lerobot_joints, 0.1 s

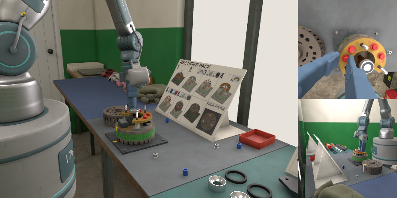R joints -41 30 125 -11 28 -136, 359 258 118, 2 -10 -99, 13 -99 10, 20. Torso joints 255. Camera 328 -631 399, 10 96 -27, 99 -11 0
{"j1.pos": -41.2, "j2.pos": 30.4, "j3.pos": 125.4, "j4.pos": -11.0, "j5.pos": 27.7, "j6.pos": -136.2, "grip.pos": 22, "t1.pos": 255.1}

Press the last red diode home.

{"j1.pos": -41.2, "j2.pos": 31.2, "j3.pos": 125.4, "j4.pos": -10.9, "j5.pos": 26.8, "j6.pos": -136.3, "grip.pos": 22, "t1.pos": 254.7}
